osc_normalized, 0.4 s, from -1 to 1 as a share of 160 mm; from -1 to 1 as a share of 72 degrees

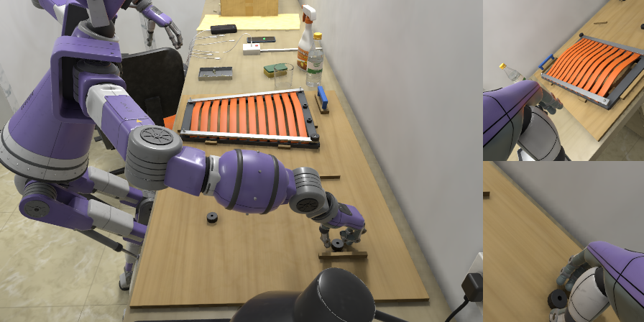R 536 -573 806, 0 0 -100, 100 -6 0, 35, tips 15 22 124, 24 72 125, 6 72 125, -10 40 66. L 297 362 984, 0 1 -100, -83 56 0, 96, tips 15 12 123, 21 -106 124, 4 -106 125, -13 -107 122. Base. Camera 167 -1054 1479, 23 76 -61, 95 -31 -3

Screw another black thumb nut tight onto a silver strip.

[0.003, -0.008, -0.035, 0.000, 0.000, 0.000, 0.32, 0.000, 0.016, 0.000, 0.004, -0.018, 0.000, 0.000, -0.013, 0.000, 0.000, 0.000, 0.000, 0.000, 0.000, 0.000, 0.000, 0.000, 0.000, -1.00, 0.000, 0.000, 0.000, 0.000, 0.000, 0.000, 0.000, 0.000, 0.000, 0.000, 0.000, 0.000, 0.000, 0.000, 0.000]
